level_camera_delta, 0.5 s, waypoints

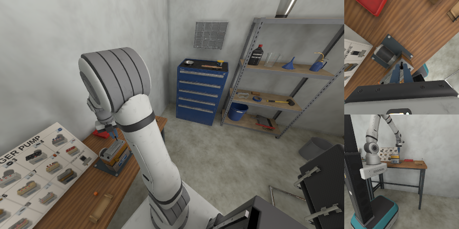R -325 513 420, 0 100 0, 90 0 44, 9. Base. Head -51 40. Camera 1496, 0 64 76, 100 0 0

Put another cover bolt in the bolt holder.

R501444507500502500491 B500500500
